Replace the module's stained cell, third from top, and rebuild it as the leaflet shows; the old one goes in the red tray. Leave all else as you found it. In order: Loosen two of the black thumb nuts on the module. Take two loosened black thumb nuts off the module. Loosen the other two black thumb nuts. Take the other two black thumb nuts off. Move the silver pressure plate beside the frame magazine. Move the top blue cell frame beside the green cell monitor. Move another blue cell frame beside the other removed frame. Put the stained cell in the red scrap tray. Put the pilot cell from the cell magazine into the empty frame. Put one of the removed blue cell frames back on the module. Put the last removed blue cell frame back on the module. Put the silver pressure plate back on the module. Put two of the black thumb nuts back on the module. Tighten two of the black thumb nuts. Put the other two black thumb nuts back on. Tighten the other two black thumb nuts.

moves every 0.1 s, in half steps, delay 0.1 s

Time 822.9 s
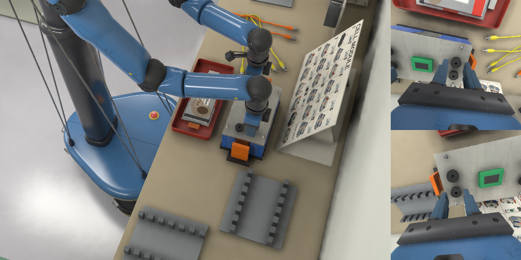C561 R542888465500600501531500595037e464836482 L545887508500600500531499595037e486835561

hold
hold
hold
L500500500
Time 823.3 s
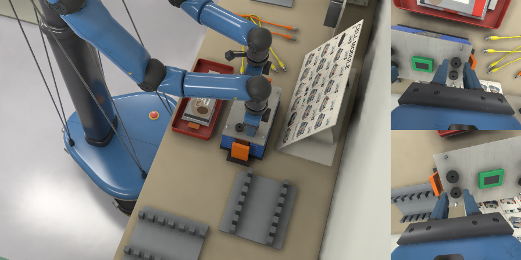C561 R542888465500600501531499595037e464836482 L545887508500600500532500595037e486835562

hold
hold
R500502502 L500502500
R500506502 L500506500
R500512500 L500512500
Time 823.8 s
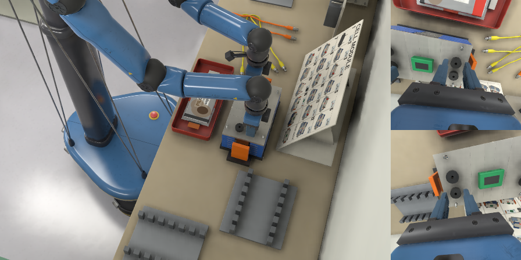C561 R542888465500600501531499595037e464836482 L545888508500600500532500595037e486835562

R498516500 L500518500
R498516500 L500520500
R500516500 L500516500
R500512500 L500512500
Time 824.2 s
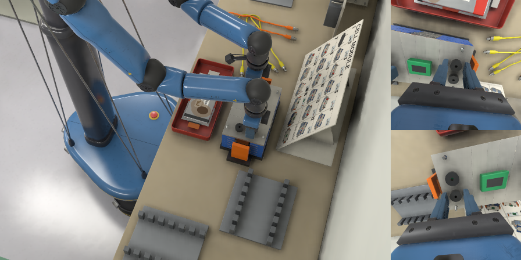C561 R542892465500600501531499595037e464836482 L545892508500600500532500595037e486835562

R500506500 L500508500
hold
hold
R500500500498502500463 L498498500500500500463
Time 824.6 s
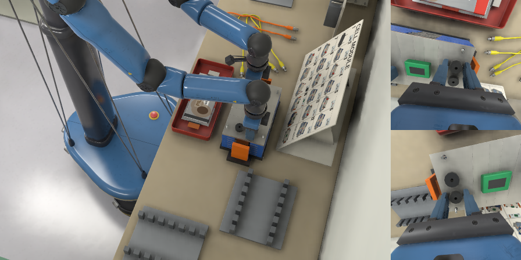C561 R542893465500600501531499595037e464836482 L545893508500600500532500595037e486835562

hold
R500498500500500500500
R500498500
L500500500
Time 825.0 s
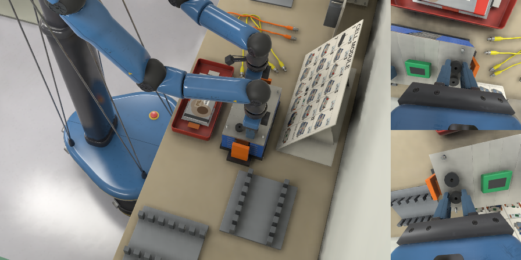C561 R542893465500600500532500595028e464836482 L545893508500600500532500595026e486835562

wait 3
R500496500 L500496500
R500492500 L500492500
R498484500 L500486502
R498478500500496500500 L500480502500498500500
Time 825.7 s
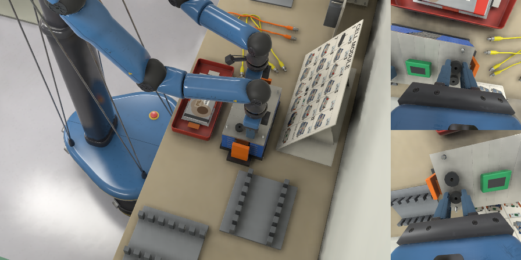C561 R542892465500600500532500595028e464836482 L545892508500600500532500595026e486835562

R502478500500484500500 L498478502500488500500
R504482500500466500500 L496482500500472500500
R506488497500438500500 L492490503502446500500
R510496495500416500500 L488494505500422500500
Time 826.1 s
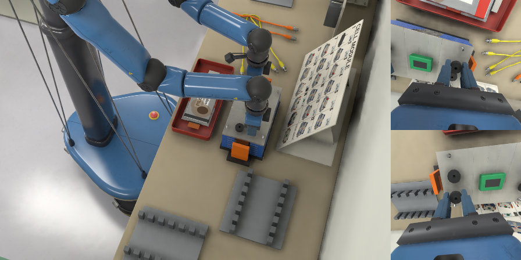C561 R542888465500600500512500599028e465835482 L545888508500600500516500599026e486835562

R512500495500404500500 L488498505500408500500
R512500495500398500500 L489500507500402502500
R510498495500398500500 L487500507500400500500
R510498495500396498500 L487500507500400500500
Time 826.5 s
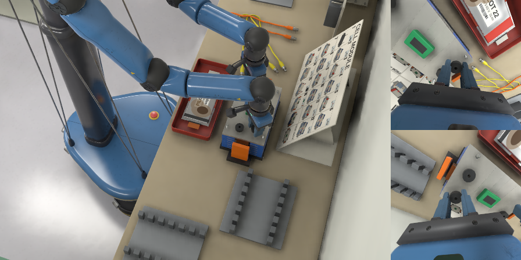C561 R545888463500600500442500581028e467833481 L542887509500600500447500585026e483837564

R510500495500396498500 L487500505500400500500
R511500493498398500500 L488498505500400500500
R511498493498398500500 L487500507500400500500
R512498495500396500500 L487500507500402500500
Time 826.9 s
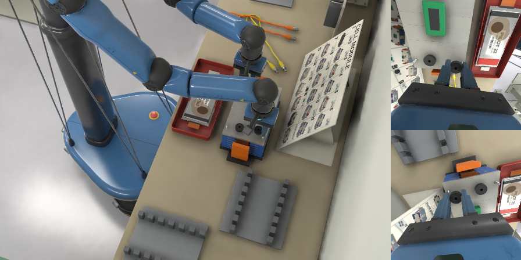C561 R547888462500600500401500516028e470832480 L540887511500600500403500524026e481839565

R510500495500396500500 L489500507500406500500
R510500495500398500500 L490500505500412500500
R510500495500402500500 L490500505500434500500
R510498495500410498500 L494500503502460500500
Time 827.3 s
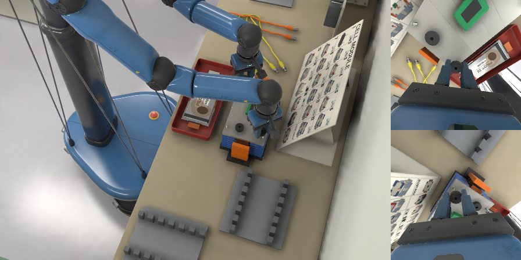C561 R550888461500600500419500441028e472830479 L537888512500600500410500457026e479840567

R508498495500432498500 L498498500502482500500
R504500498500458500500 L500498500
R502500500500480500500
R500498500500494500500
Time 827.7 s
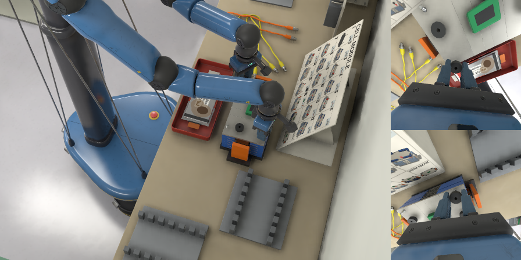C561 R551888460500600500453500412028e473829479 L537888512500600501416500446026e479840567

hold
hold
L500500500498498500500
hold
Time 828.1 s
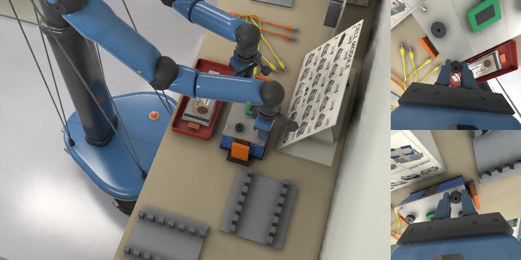C561 R551888460500600500454500411028e473829479 L537888512500600500416500446026e479840567

L500498500500500500500
hold
L498500500
R500502500 L498502500
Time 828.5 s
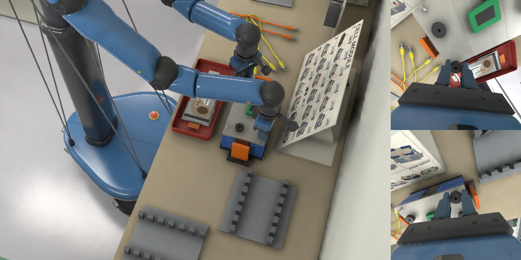C561 R551888460500600500454500411028e473829479 L537888512500600500416500446026e479840567

L500504500
R500504500 L500506500
R500508500 L500508500
R500508500 L498510500
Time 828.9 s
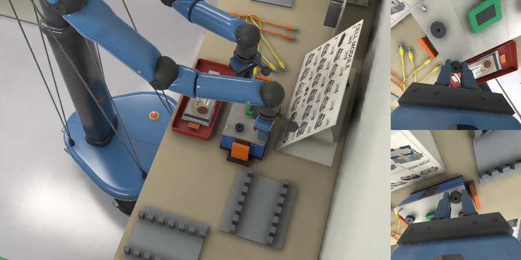C561 R551889460500600500454500411028e473829479 L537889512500600500416500446026e479840567

R500508500 L500510500
R500508500 L500510500
R500510500 L500510500
R500510500 L500508500
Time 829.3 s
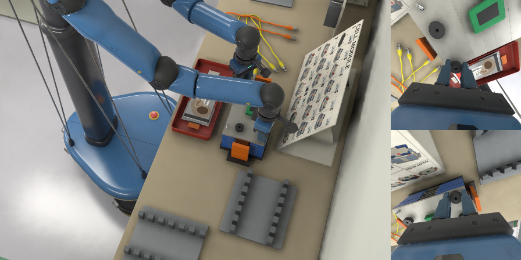C561 R551891460500600500454500411028e473829479 L537891512500600500416500446026e479840567

R500508500
R500504500 L500500500
R500502500
hold
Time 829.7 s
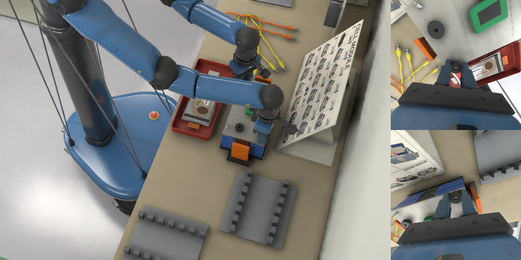C561 R551892460500600500454500411028e473829479 L536892512500600500416500446026e479840567

hold
R500500500500546500500 L500500500500546500500
R500500500500592500500 L500500500500592500500
R500500500500606500500 L500500500500606500500
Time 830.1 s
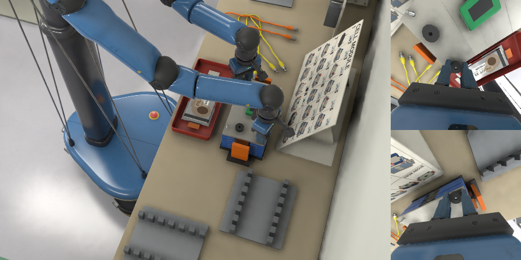C561 R551892460500600500426500432028e473829479 L536892512500600500402500478026e479840567

R500500500500606500500 L500500500500608500500
R500500500500606500500 L500500500500608500500
R500500500500608500500 L500500500500606500500
R500500500500608500500 L500500500500608500500
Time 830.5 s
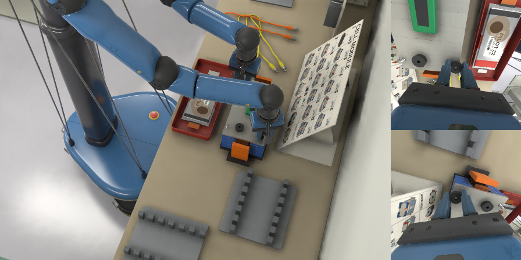C561 R551892460500600500400500508028e473829479 L537892512500600500417500556026e479840567

R500500500500608500500 L500500500500608500500
R500500500500608500500 L500500500500608502500
R500500500502608500500 L500502500500608502500
R500500500502608500500 L500502500500608500500
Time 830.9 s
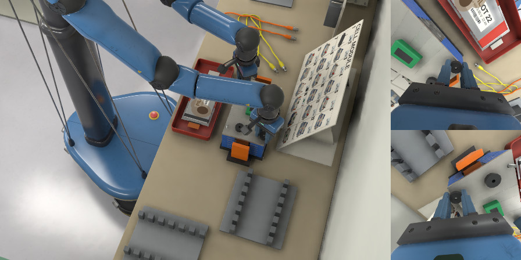C561 R551892460500600500438500579028e474829479 L537892512500600500486500599026e479840567

R500500500500608500500 L500502500500608500500
R500500500500608500500 L500502500500608502500
R500500500502606500500 L500502500500606502500
R500500500500606500500 L500502500500606500500
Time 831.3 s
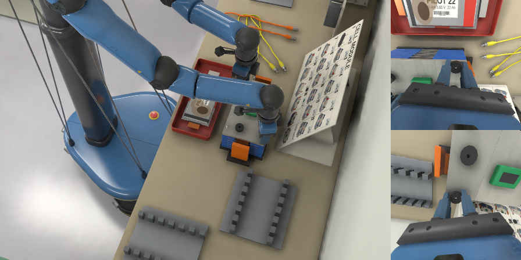C561 R551892460500600500516500599028e474829479 L537892512500600500563500577026e479840567

R500500500500608500500 L500502500500608500500
R500500500502608500500 L500502500500608502500
R500500500500608500500 L500502500500608500500
R500500500500608500500 L500502500500608500500
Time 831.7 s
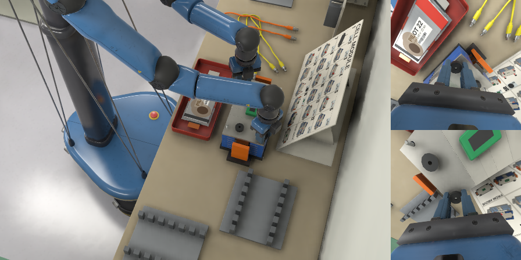C561 R551892460500600500584500555028e474828479 L537892512500600500600500505026e479840567

R500500500500608498500 L500502500500608500500
R500500500500608498500 L500502500500608500500
R500500500500608500500 L500502500500608500500
R500500500500608500500 L500502500500608500500
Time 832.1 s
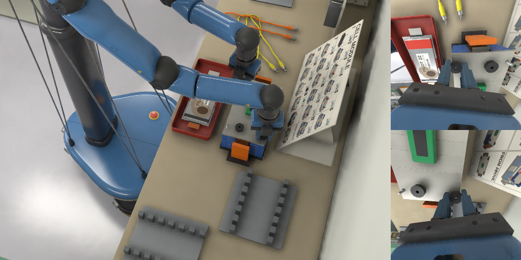C561 R551893460500600500597500475028e474828479 L536892512500600500571500430026e479840567

R502500500500608498500 L500502500500608500500
R500500500500608498500 L500502500500608500500
R500500500500606498500 L500502500500606500500
R500500500500608498500 L500502500500608500500
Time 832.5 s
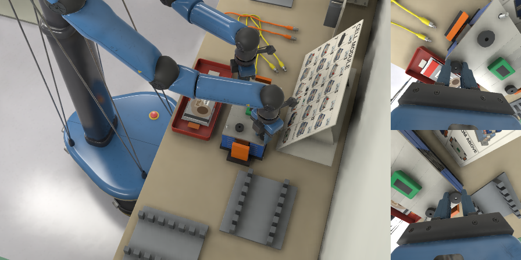C561 R551893460500600500548500412028e474829479 L536892512500600500497500400026e479840567

R500500500500602500515 L500502500500602500514
R500500500500562500509 L500502500500562500511
R500500500500520498500 L500502500500520500500
hold
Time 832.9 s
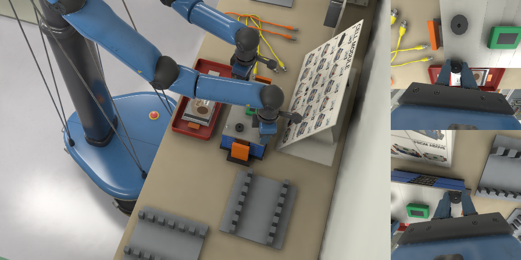C561 R551893460500600500501500400030e473829479 L536892512500600500450500413036e479840567

R500500500500500500500 L500500500500500500500
hold
hold
R500500500
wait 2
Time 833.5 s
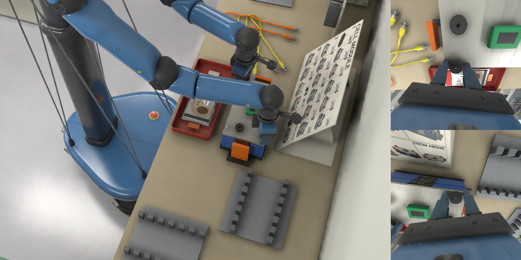C561 R551893460500600500501500400037e474829479 L536892512500600500450500413037e479840567

R500500500500454500500 L500500500500454500500
R500498500500408500500 L500500500500408500500
R500498500500394500500 L500498500500394500500
R500498500500394500500 L500498500500392500500
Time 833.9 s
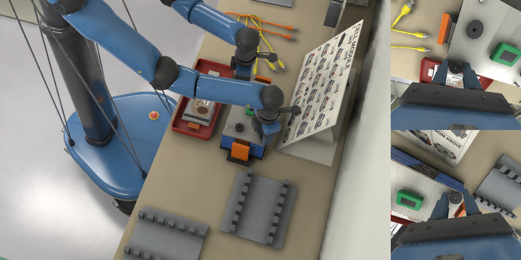C561 R551893460500600500553500415037e474828479 L537892512500600500503500400037e479840567

R498500500500392500500 L500500500500392500500
R498500500500392500500 L500500500500392500500
R500500500500392500500 L498500500500392500500
R500498500500392500500 L498498500500392500500
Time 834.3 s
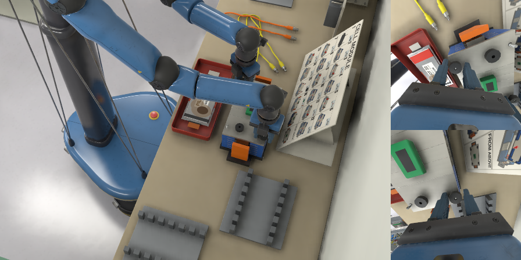C561 R551893460500600500598500482037e474828479 L537892512500600500576500435037e479840567

R500498500500392500500 L500498500500392500500
R500500500500394500500 L500500500500394500500
R500500500500392500500 L500500502500392500500
R500498500500392500500 L500500502500392500500
